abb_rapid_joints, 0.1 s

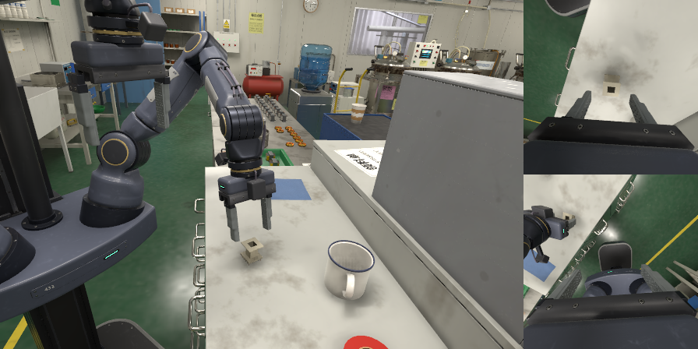R joints -55 29 -10 62 -9 103 44, 375 39 311, 0 0 -100, 0 -100 0, 110. L joints 33 28 49 101 -46 58 13, 496 209 79, 23 -9 -97, 34 94 0, 70. Torso joints 576. Camera 790 -213 456, -50 75 -43, 82 57 6
T_ROB_R: MoveAbsJ [-54.6,29.4,-9.9,62.3,-9.3,103.0,44.4], vmax, fine, tool0;
T_ROB_R: g_MoveTo 110.0;
T_ROB_L: MoveAbsJ [33.0,27.5,49.5,101.2,-45.9,57.7,13.5], vmax, fine, tool0;
T_ROB_L: g_MoveTo 70.0;
Set_torso [575.6];

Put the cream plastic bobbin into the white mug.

T_ROB_L: MoveAbsJ [33.2,27.4,49.5,101.2,-45.7,57.8,13.2], vmax, fine, tool0;
